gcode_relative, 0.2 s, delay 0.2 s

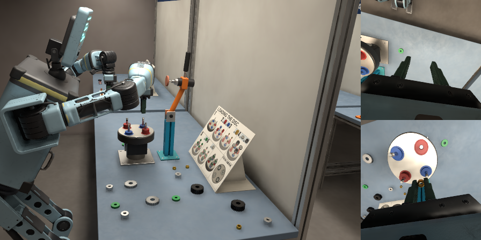R 501 100 249, -1 0 -100, 0 100 0, 17. L 349 357 262, 0 0 -100, 0 100 0, 52. Base. Camera 247 -1392 719, 27 91 -32, 96 -27 6

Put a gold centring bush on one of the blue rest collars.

T1 G91 G1 X1.0 Y0.9 Z0.2 A0.0 B0.0 C0.0 S0.3
